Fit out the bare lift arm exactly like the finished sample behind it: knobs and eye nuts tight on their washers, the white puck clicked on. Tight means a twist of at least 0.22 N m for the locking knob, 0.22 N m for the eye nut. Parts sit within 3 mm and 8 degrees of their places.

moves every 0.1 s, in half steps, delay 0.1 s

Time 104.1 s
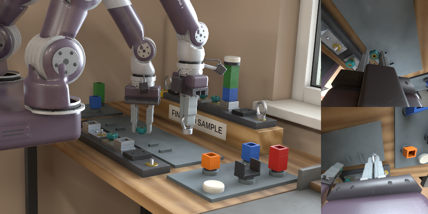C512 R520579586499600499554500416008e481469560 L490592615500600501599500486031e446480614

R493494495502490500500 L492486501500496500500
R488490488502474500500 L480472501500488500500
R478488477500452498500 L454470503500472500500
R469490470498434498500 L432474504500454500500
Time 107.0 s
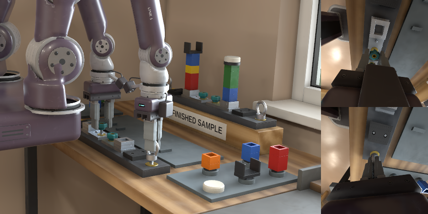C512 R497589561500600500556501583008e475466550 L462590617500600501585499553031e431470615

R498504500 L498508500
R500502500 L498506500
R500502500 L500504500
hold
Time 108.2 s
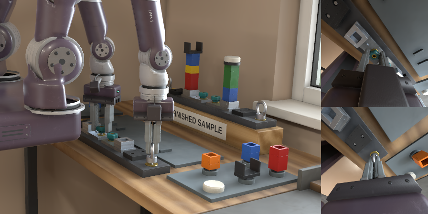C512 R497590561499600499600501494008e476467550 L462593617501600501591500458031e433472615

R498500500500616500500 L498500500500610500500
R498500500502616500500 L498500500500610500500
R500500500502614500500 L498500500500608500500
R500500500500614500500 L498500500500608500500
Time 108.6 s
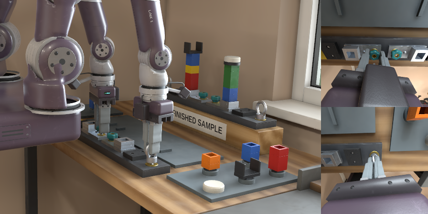C512 R497590561499600499558500419008e476467550 L462593617501600501529500404031e433472615

R500500500500616500500 L498500500500610502500
R500500500500616500500 L498500500500610502500
R500500500500614500500 L498500500500608500500
R500500500500614500500 L498500502500610500500
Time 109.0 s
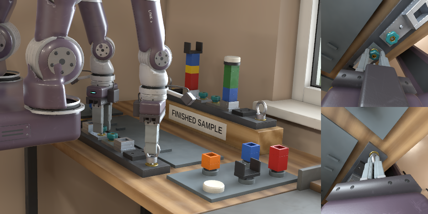C512 R497590561499600499474499403008e476467551 L462593617500600500448500415031e433472615

R500500500500616500500 L498500502500610500500
R500500500500616500500 L498502502500608500500
R500500498500614500500 L498502502502608500500
R500500498500614500500 L498502502502610500500
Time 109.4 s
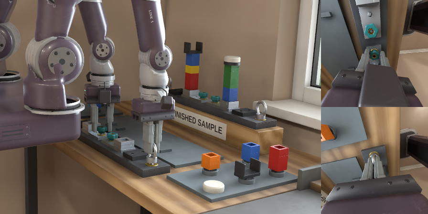C512 R497590561499600500409499459008e476467551 L462593617500600500402500482031e433472615

R500500498500614500500 L498502502500610500500
R500500498500616500500 L498502502500610500500
R500500498500608500500 L498502502500600500500
R500500498500566500500 L498500502500562500500
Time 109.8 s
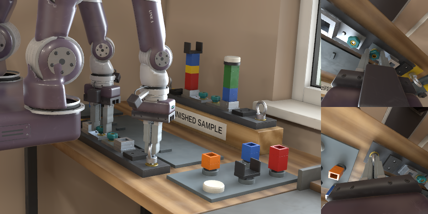C512 R497590561499600500410499544008e477467551 L462593617500600500422500562031e433472615

R498500498500522500540 L498500502502520500515
R498500498500504500540 L500500500502502500511
R498500498500498500540 L500500500
R498500500500498500516
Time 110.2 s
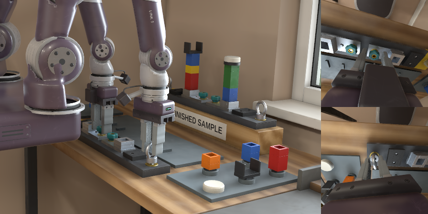C512 R497590561499600500428499569040e477467551 L462593617500600501441499581042e434472615

R498498500500490498500 L498498500500490500500
R498498498500452498500 L498498500500452500500
R498498498500412500500 L498500500500410498500
R498500500500394500500 L498500500500390498500
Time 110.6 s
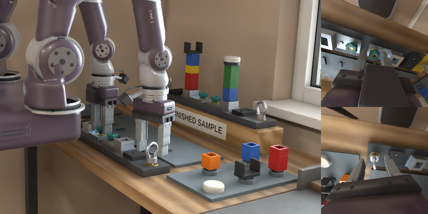C512 R497591561500600500417500556056e477467551 L462593617500600501429499570042e434472615

R498500500500388500500 L498498500500386500500
R498498500500388500500 L498498500500388500500
R498498500500388500500 L498498500500388500500
R498498498500388500500 L498500500500386500500
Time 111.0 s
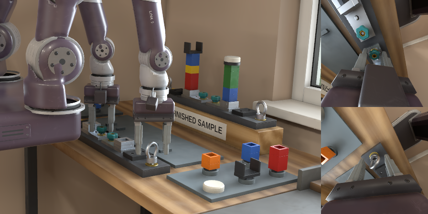C512 R497591561499600500403499476056e477467551 L462593617501600501400501493042e433472615

R498498498500388500500 L500500498500386500500
R498498500500390500500 L498498498500388500500
R500498500500390500500 L498498500500388500500
R500498500500388500500 L498498500500386500500
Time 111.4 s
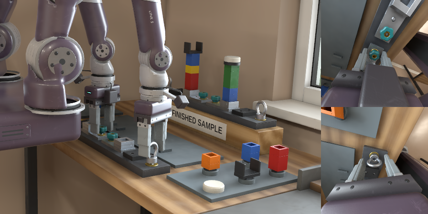C512 R497591561499600500455499411056e477467551 L462593617500600501441501419042e433472615

R498500500500388500500 L498500500500386500500
R498500500500388500500 L498500500500388498500
R498498500500388500500 L498498500500386498500
R498498498500390500500 L498498498500386500500
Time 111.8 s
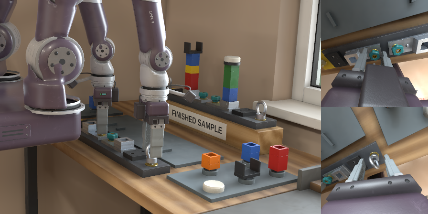C512 R497591561499600500539500408056e477467551 L462593617501600501524501403042e433472615

R498498498500390498500 L498498498500388500500
R498498500500388498500 L500498500500388500500
R498498500500388500500 L500498500500386500500
R498498500500390500500 L498500500500388498500
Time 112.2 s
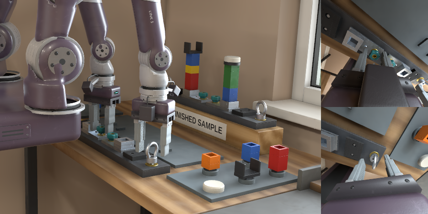C512 R497591561500600500595500469056e477467551 L462593617500600501590500456042e433472615

R500500500500390500500 L498500500500388498500
R498500498500388500500 L498498500500386500500
R498498498500388500500 L498498498500386500500
R498498500500388498500 L498498498500388500500
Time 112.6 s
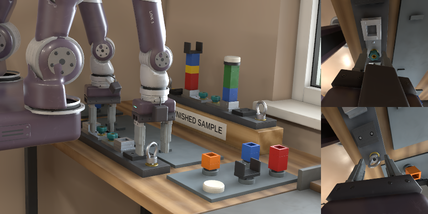C512 R497591561499600500586501552056e477467551 L462593618500600501591500541042e433472615

R498498500500388498500 L498498500500396500493
R498498500500390500500 L498500500500436498500
R498498500500398500460 L498500500500478498460
R500498500500438500460 L498498500502498500500
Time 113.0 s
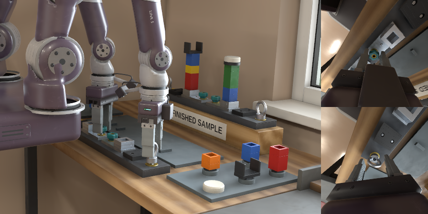C512 R497591561499600499516501599056e477467551 L462593617500600500542500591035e433472615

R500498500500480500460 L500498500
R498498498500498500477 L500498500500502500500
hold
hold
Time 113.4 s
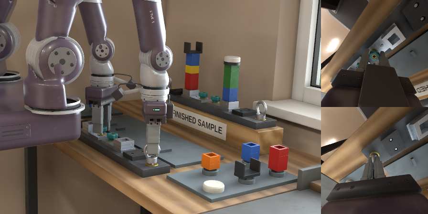C512 R497591561499600499488501599008e477467551 L461593617500600500541500591031e433472615

hold
hold
L500498500500548500500
L500498500500596500500
R498498498500502500500 L500498500500614500500
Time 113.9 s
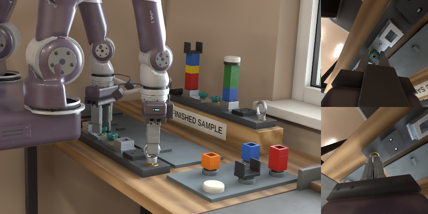C512 R497591561499600499489501599008e477467551 L461593617500600501562499578031e433472615

R498498498500510500500 L500498500500616500500
R498498500500548500500 L500498500500614500500
R498498500500588500500 L500498500500614500500
R498500500500606500500 L500498500500614500500
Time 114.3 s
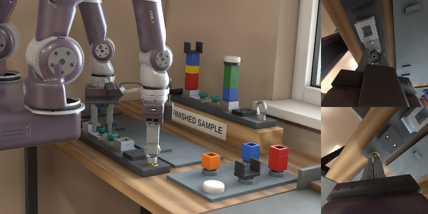C512 R497591561499600499515501599008e477467551 L462593617500600501600500503031e433472615

R498500500500610500500 L498498500500616500500
R498498500500610500500 L498498500500614500500
R498498500500612500500 L498498500500614500500
R498500500500612500500 L498498500500614500500
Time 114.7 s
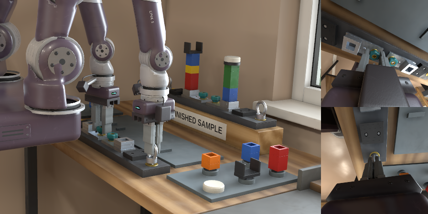C512 R497591561499600500584501555008e477467551 L462593617501600501566500425031e434472615

R498500500500610500500 L498498500500612502500
R498498502500610500500 L498498500500612502500
R500498502500612500500 L498498500500612500500
R500500502500612500500 L498498500500612500500
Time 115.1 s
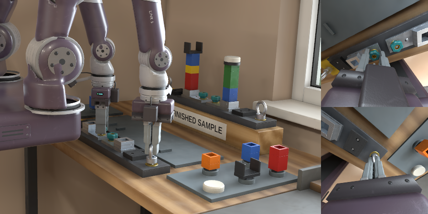C512 R497591561499600500596501472008e477467551 L462593617500600500485500401031e434472615

R500500502500612500500 L498498500500614500500
R500500500500610500500 L498498500500614500500
R500500500500612500500 L498498502500612500500
R500500500500612500500 L498498502500612500500
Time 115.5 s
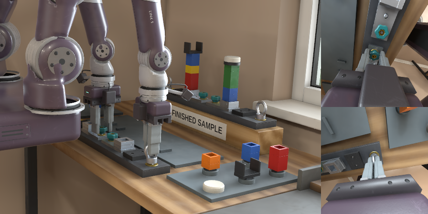C512 R497591561499600499542500409008e477467551 L462593617500600500415500448031e434472615

R500500500500612500500 L498498502502614500500
R502500500500612500500 L498498502502614500500
R502500500500610500500 L498498502500614500500
R502500498500612500500 L498498502500614500500
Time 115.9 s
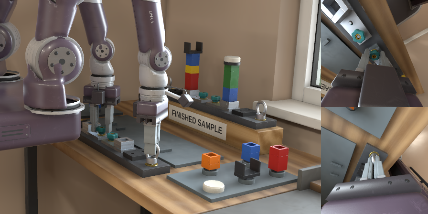C512 R497591561499600499458499409008e477467551 L462593617500600500405500532031e434472615

R502500498502612500500 L498498502502604500500
R500500498500612500500 L498498502502566500500
R500500498500612500500 L500498502500522500515
R500500498500612500500 L500498502500502500511
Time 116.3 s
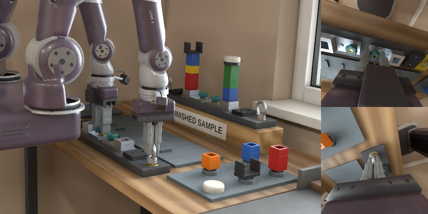C512 R497591561499600500404499472008e477467551 L461593617500600500442500581033e434472615

R500500498500612500500
R499500496500612500500
R499500496500604500500 L498500498502490500500
R497500496500564500500 L498500498500452500500
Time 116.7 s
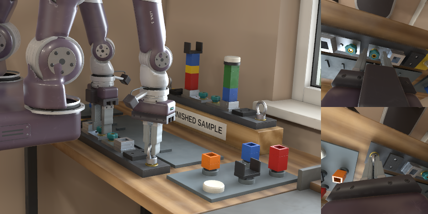C512 R497591561499600500416499554008e478467551 L462593618500600500440500580042e434472615

R498498498500520500540 L498498498500410500500
R498498498500502500540 L500498500500392500500
R498498498500498500540 L500498498500386500500
R498500498500498500513 L498498500500386500500
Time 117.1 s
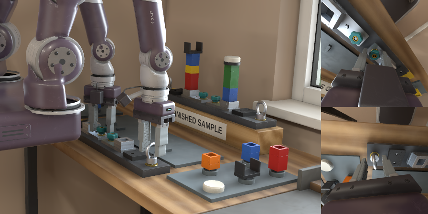C512 R497591561499600500427499569052e478467551 L462593617500600500403500525042e434472615

R498500500500492498500 L498498500500388500500
R498498500500452498500 L498498500500388500500
R498498500500410500500 L498500500500386500500
R498498498500392500500 L498500500500386500500
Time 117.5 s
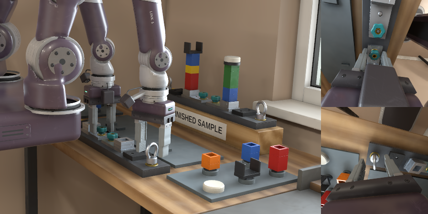C512 R497591561499600500412500547056e477467551 L462593617500600500419500442042e434472615

R498498498500390500500 L498498498500388500500
R498498500500390500500 L498498498500388500500
R498498500500388500500 L498498500500386500500
R498500500500388500500 L498498500500386500500
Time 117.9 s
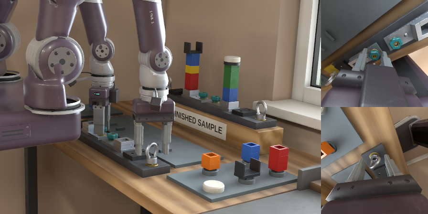C512 R497591561499600500406499465056e477467551 L462593617501600500492500400042e434472615

R498500500500388500500 L498500500500386500500
R498498500500388500500 L498500500500388500500
R498498500500390500500 L498498498500388500500
R498498500500390500500 L498498498500388500500
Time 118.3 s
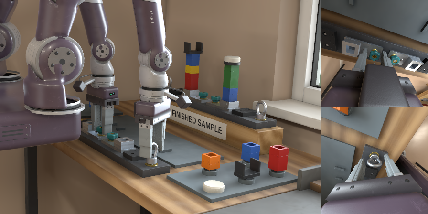C512 R497591561499600500466499406056e477467551 L462593617500600501571500430042e434472615

R500498498500390500500 L498498500500388500500
R500498498500390500500 L498498500500386500500
R498498500500388500500 L500498500500386498500
R498498500500388500500 L500500500500388498500
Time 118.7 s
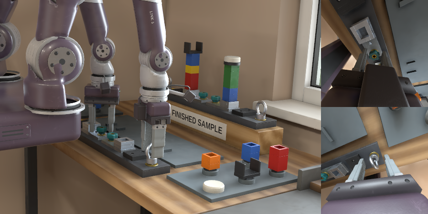C512 R497591561499600500548500412056e478467551 L462593617500600500600500510042e434472615

R498498500500388498500 L498500498500388500500e494504499
R498500500500388498500 L498498498500386500500
R498498498500388500500 L498498500500394500493
R498498498500388500500 L498498500500436500500
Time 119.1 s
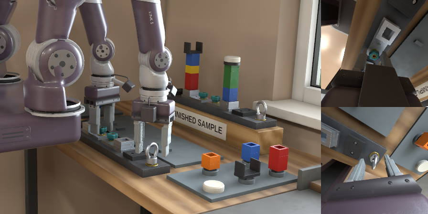C512 R497591561499600500598501480056e476468551 L462593617500600500557500582042e433472615

R498500500500390500500 L498498500502480500462
R498498500500390500500e507498505
R498498500500396498500
R500500500500436498500
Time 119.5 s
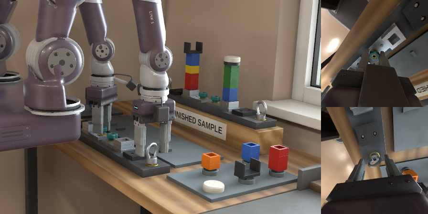C512 R497591561499600500580501560056e477467551 L462593617500600501541499591031e434472615

hold
R498498500500498500500
hold
hold
R498498500500452500500
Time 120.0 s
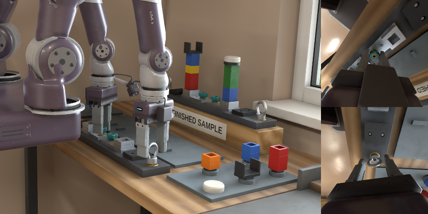C512 R497591561499600500567501574056e477467551 L462593617500600501541499591031e434472615

R498498500500404500500 L500498500500510500500
R500498498500392498500 L500498500500548500500
R500498498500398498460 L500498500500590498500
R498498500500438500460 L500498500500608498500
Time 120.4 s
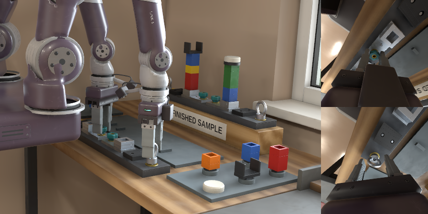C512 R497591561499600500516501599056e477467551 L462593617500600501556500583031e434472615

R498498500500478500460 L500498500500612500500
R498498498500498500474 L500498500500614500500
L498498500500614500500
L498498500500612500500
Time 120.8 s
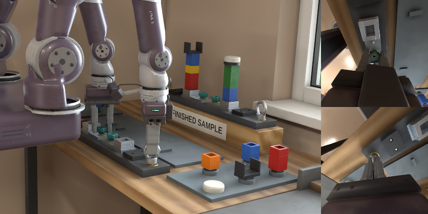C512 R497591561499600499488500599008e477467551 L462593617500600500599500513031e434472615

L498498500500612500500
R498500500500502500500 L498498500500612500500
R498500500500510500500 L498498500500614500500
R498500500500548500500 L498498500500614500500
